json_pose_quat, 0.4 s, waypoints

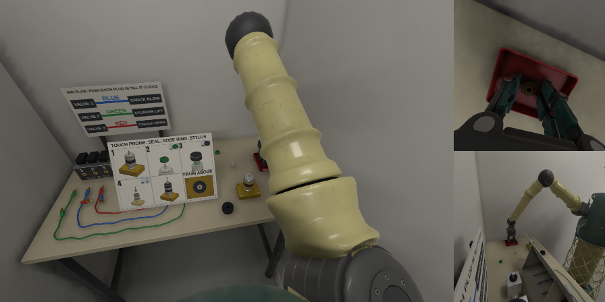R 584 -708 25, 1 1 -100, -92 40 0, 41. Base. Head -40 40. Camera 116 -55 738, 59 -49 -64, -64 -77 0
{"arm": {"position": [0.584, -0.708, 0.025], "rotation": [0.006, -0.548, 0.836, 0.001], "gripper": 0.041}, "base": [0.000, 0.000, 0.000], "head": [-0.690, 0.698]}

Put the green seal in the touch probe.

{"arm": {"position": [0.595, -0.702, 0.068], "rotation": [0.006, -0.537, 0.844, 0.001], "gripper": 0.047}, "head": [-0.687, 0.697]}
